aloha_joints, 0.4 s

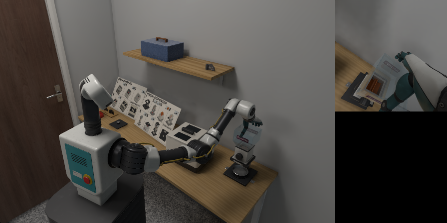R joints 69 30 60 18 -88 -3, 636 -515 1081, 4 -1 -100, 97 -25 4, 96, tips 16 -34 108, 21 125 111, 4 126 112, -12 126 108, -29 120 90. Torso joints 318. Base. Camera -542 -640 1804, 77 42 -48, 47 -88 0
[1.199, 0.529, 1.043, 0.312, -1.535, -0.061, 1.00, 0.016, -0.034, 0.108, 0.021, 0.125, 0.111, 0.004, 0.126, 0.112, -0.012, 0.126, 0.108, -0.029, 0.120, 0.090, 0.318, 0.000, 0.000, 0.000]

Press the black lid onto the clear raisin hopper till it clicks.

[1.336, 0.505, 0.988, 0.254, -1.597, -0.089, 1.00, 0.015, -0.032, 0.110, 0.022, 0.125, 0.110, 0.004, 0.126, 0.112, -0.012, 0.126, 0.108, -0.030, 0.122, 0.087, 0.318, 0.000, 0.000, 0.000]
